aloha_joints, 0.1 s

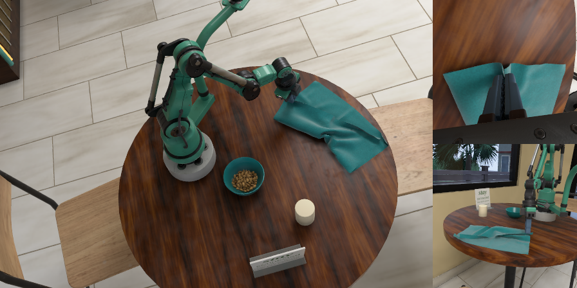R joints -55 27 146 6 80 58, 174 285 786, 1 21 -98, 6 98 21, 2. Camera 560 -387 1866, -39 35 -85, 84 52 -17
[-0.964, 0.468, 2.550, 0.110, 1.393, 1.019, 0.02]

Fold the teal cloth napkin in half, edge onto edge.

[-1.017, 0.579, 2.463, 0.072, 1.413, 1.190, 0.07]
